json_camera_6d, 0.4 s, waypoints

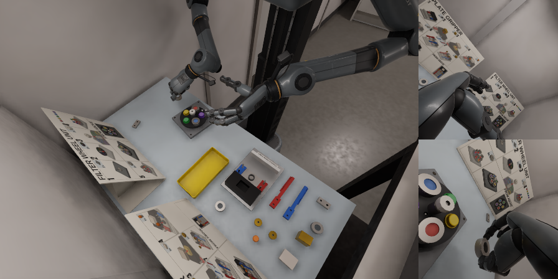R -151 -212 929, -31 20 93, -76 53 -37, 17, tips 16 23 123, 26 70 125, 6 44 64, -13 41 58. L 22 -119 555, -90 -26 34, 34 -92 19, 96, tips 17 13 122, 29 -106 123, 6 -107 125, -18 -107 121. Camera 1643, -6 -52 -85
{"right": {"position": [-0.151, -0.212, 0.929], "rotation": [0.570, 0.822, 0.013, -0.760, 0.533, -0.372], "gripper": 0.017, "thumb": [0.016, 0.023, 0.123], "index": [0.026, 0.070, 0.125], "middle": [0.006, 0.044, 0.064], "ring": [-0.013, 0.041, 0.058]}, "left": {"position": [0.022, -0.119, 0.555], "rotation": [-0.261, -0.292, -0.920, 0.343, -0.919, 0.195], "gripper": 0.096, "thumb": [0.017, 0.013, 0.122], "index": [0.029, -0.106, 0.123], "middle": [0.006, -0.107, 0.125], "ring": [-0.018, -0.107, 0.121]}}

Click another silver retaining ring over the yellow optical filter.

{"right": {"position": [-0.121, -0.165, 0.898], "rotation": [0.730, 0.676, 0.101, -0.560, 0.677, -0.478], "gripper": 0.003, "thumb": [0.019, 0.040, 0.119], "index": [0.025, 0.053, 0.120], "middle": [0.006, 0.045, 0.063], "ring": [-0.013, 0.042, 0.057]}, "left": {"position": [0.022, -0.119, 0.556], "rotation": [-0.261, -0.292, -0.920, 0.343, -0.919, 0.195], "gripper": 0.096, "thumb": [0.017, 0.013, 0.122], "index": [0.029, -0.106, 0.124], "middle": [0.006, -0.107, 0.125], "ring": [-0.018, -0.107, 0.121]}}
